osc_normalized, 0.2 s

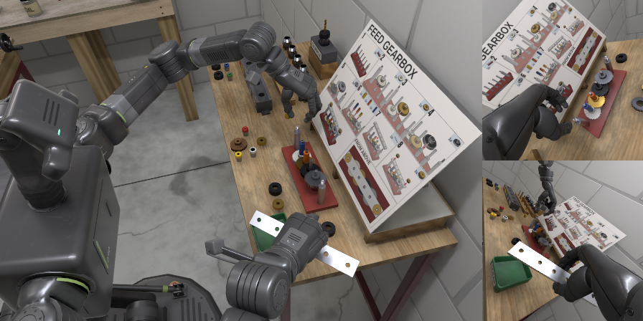R 508 -107 138, 25 28 -93, 62 69 37, 26, tips 16 25 124, 24 67 126, 6 67 125, -10 43 56, -22 42 51. L 595 249 143, 2 2 -100, -88 47 -1, 27, tips 15 -25 125, 24 -68 126, 6 -67 125, -10 -40 66, -21 -39 59. Base. Camera 404 -448 782, 2 67 -74, 98 -14 -10

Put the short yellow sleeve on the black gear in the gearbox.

[0.000, 0.000, 0.000, 0.000, 0.000, 0.000, 0.76, 0.000, 0.000, 0.000, 0.000, 0.000, 0.000, 0.000, 0.000, 0.000, 0.000, 0.000, 0.000, 0.000, 0.000, 0.000, 0.002, 0.232, -0.009, -0.006, 0.001, 0.042, 0.44, 0.000, 0.000, 0.000, 0.000, 0.000, 0.000, 0.000, 0.000, 0.000, 0.000, 0.000, 0.000, 0.000, 0.000, 0.000, 0.000, 0.000, 0.000]
